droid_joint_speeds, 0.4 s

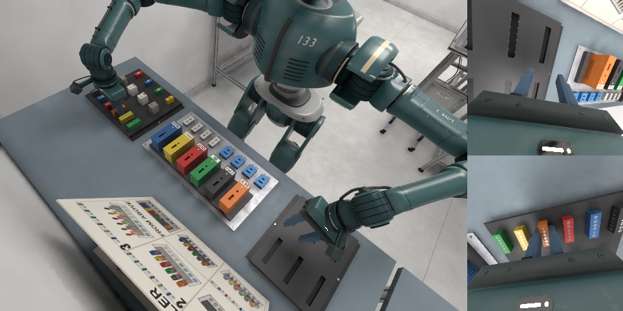R joints 86 62 -98 93 88 -79 31, 475 -356 14, 0 0 -100, 0 -100 0, 15. L joints 88 86 -95 118 -84 60 -149, 408 330 63, 26 -33 -91, 0 -94 34, 46. Torso joints 382. Base. Camera 689 271 668, -46 -29 -84, -66 74 11

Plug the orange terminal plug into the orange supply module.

[0.09, 0.02, 0.06, 0.02, 0.05, -0.14, 0.00, 1.00, 0.00, 0.00, 0.00, 0.00, 0.00, 0.00, 0.00, 0.58, 0.000, 0.000, 0.000, 0.000]
